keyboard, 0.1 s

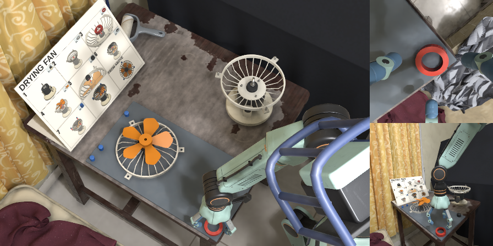R 61 1589 538, 0 100 0, -25 0 -97, 80, tips 0 -48 147, 42 24 147, -41 24 146. Base. Camera 1664, -2 88 48, 100 2 0

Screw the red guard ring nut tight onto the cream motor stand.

> f6
